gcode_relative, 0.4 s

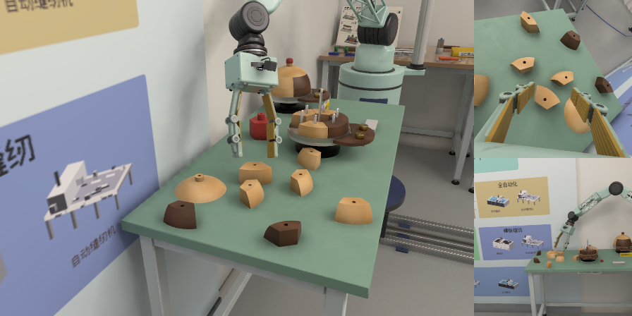R 999 -472 97, 49 9 -87, 56 -79 24, 96. Base. Camera 1923 -397 512, -90 -12 -43, -12 99 -2

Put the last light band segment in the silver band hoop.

G91 G1 X-2.0 Y-0.7 Z5.2 A-8.2 B9.4 C17.8 S69.3
